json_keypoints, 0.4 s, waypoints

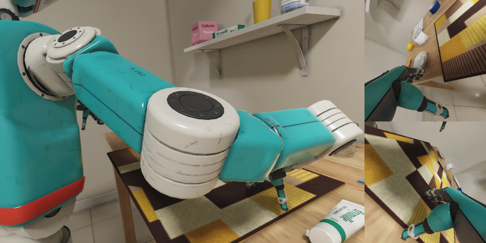R 149 -408 45, 5 6 -100, 70 71 8, 63, tips 10 -8 81, 14 70 82, 3 70 83, -8 70 80, -18 67 68. L 363 151 130, 0 0 -100, -98 18 0, 63, tips 10 7 81, 14 -70 82, 3 -70 83, -8 -70 80, -19 -69 67. Camera -223 -391 265, 92 33 -20, 31 -95 -9
{"right": {"points": [143.5, -415.1, 164.4, 120.0, -437.4, 41.5, 178.7, -378.5, 47.9], "thumb": [10.4, -7.7, 81.3], "index": [14.2, 69.8, 82.0], "middle": [2.6, 69.8, 82.5], "ring": [-8.3, 70.4, 79.9], "little": [-18.3, 67.2, 68.4]}, "left": {"points": [362.7, 150.6, 249.7, 322.2, 158.5, 129.5, 404.3, 143.6, 129.8], "thumb": [10.3, 7.4, 81.4], "index": [14.0, -70.1, 81.9], "middle": [2.5, -70.2, 82.5], "ring": [-8.3, -70.3, 80.4], "little": [-18.6, -68.7, 67.4]}}

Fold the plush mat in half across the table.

{"right": {"points": [150.8, -422.4, 135.4, 128.8, -444.5, 12.2, 186.9, -385.1, 19.4], "thumb": [11.0, -8.4, 80.9], "index": [13.4, 70.2, 81.4], "middle": [2.7, 69.7, 82.5], "ring": [-8.3, 70.6, 79.9], "little": [-18.6, 68.4, 67.4]}, "left": {"points": [362.9, 150.3, 249.5, 322.4, 158.2, 129.4, 404.4, 143.4, 129.7], "thumb": [10.4, 7.4, 81.5], "index": [14.1, -70.9, 82.0], "middle": [2.6, -70.1, 82.1], "ring": [-8.2, -70.5, 80.4], "little": [-18.5, -68.4, 67.4]}}
